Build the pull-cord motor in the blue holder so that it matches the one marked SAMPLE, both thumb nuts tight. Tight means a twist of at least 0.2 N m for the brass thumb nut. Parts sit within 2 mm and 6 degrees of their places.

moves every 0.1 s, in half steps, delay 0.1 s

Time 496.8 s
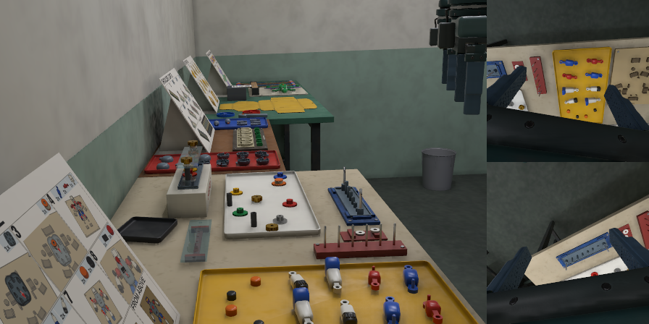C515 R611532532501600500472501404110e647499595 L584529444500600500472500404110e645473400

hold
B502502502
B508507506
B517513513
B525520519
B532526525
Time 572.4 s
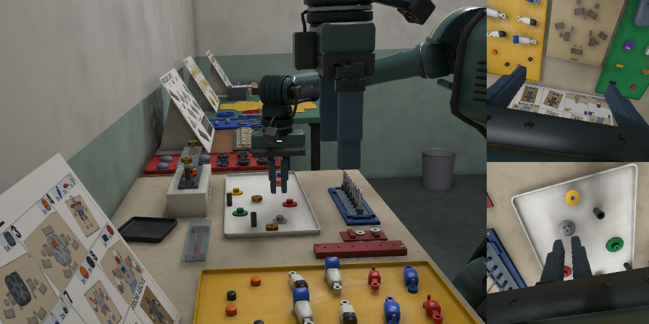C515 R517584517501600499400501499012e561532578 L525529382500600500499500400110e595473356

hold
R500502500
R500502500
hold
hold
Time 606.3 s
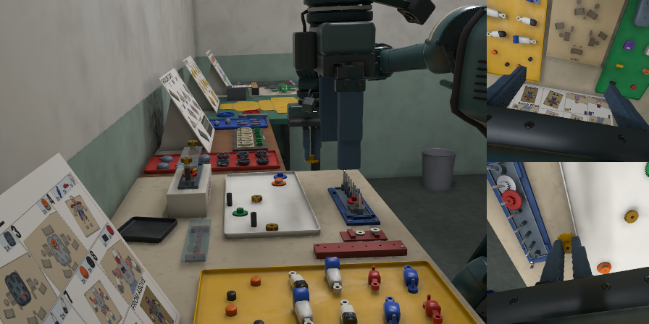C515 R541574547500600500400500499012e590524603 L525529382500600500499500400110e595473356

R562500469e511492504
R557500471
R549502474
R540502479
R527500487
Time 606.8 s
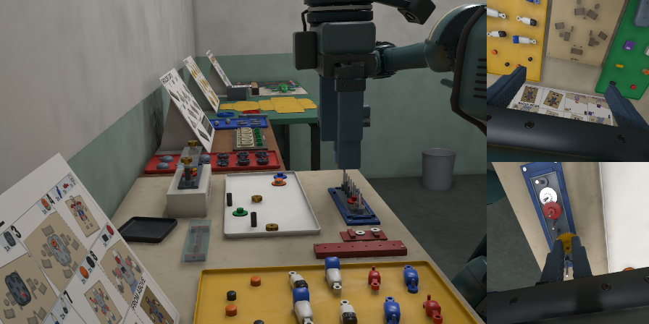C515 R557574539500600500400500499012e593523604 L525529382500600500499500400110e595472356

R516500493
R507502498
R504502500
R503500499
hold
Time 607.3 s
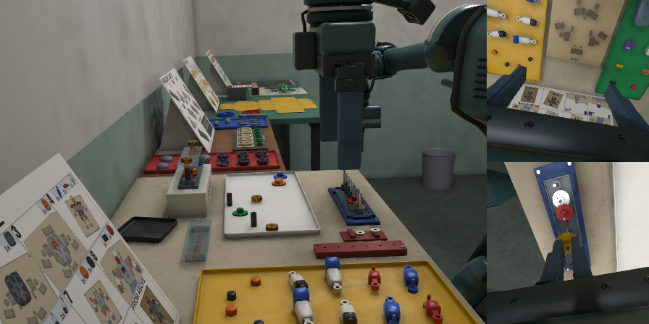C515 R561574537501600499400501499012e594523604 L525529382500600500499500400110e595472356

hold
hold
R500504500500498500500
R500510500
R500516500500496500500
R500522500500494500500
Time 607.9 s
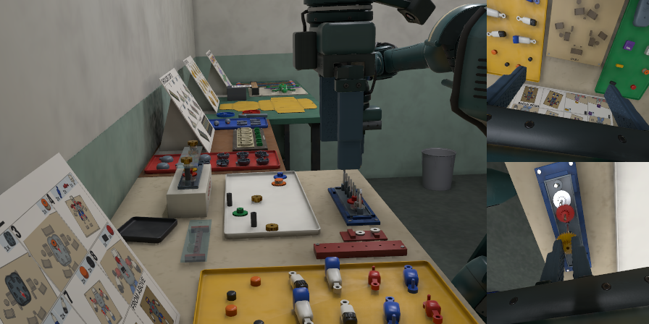C515 R561576537501600500400501498012e594524604 L525529382500600500499500400110e595472356

R500526500500494500500
R502526501500496500500
R502522501
R500518500
R500512500
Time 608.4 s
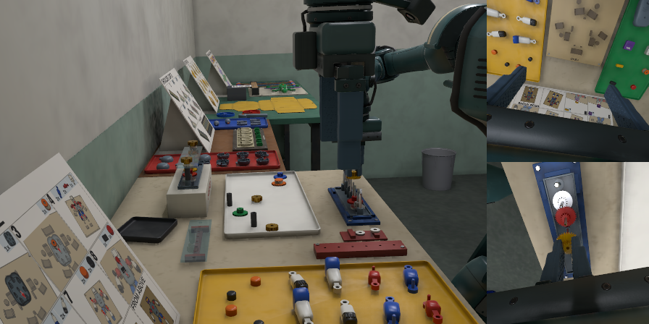C515 R561582537501600500400501494012e594526604 L525529382500600500499500400110e595472356

R500506500
R500504500
hold
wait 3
R500502500
hold
